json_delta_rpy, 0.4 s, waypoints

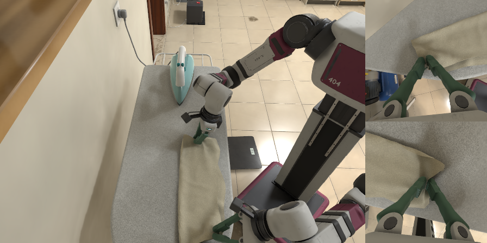R 430 -296 905, 23 -15 -96, -66 -75 -4, 2. L 633 -17 942, 46 -54 -70, -76 -65 0, 2. Camera 858 88 1642, -45 -49 -75, -74 68 0

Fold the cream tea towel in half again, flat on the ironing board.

{"right": {"position": {"x": -23.6, "y": -32.8, "z": 53.7}, "rotation": {"roll": 7.3, "pitch": -3.0, "yaw": -1.3}, "grip": 0.00}, "left": {"position": {"x": -24.7, "y": -31.1, "z": -24.2}, "rotation": {"roll": -0.5, "pitch": 0.7, "yaw": -0.1}, "grip": 0.00}}
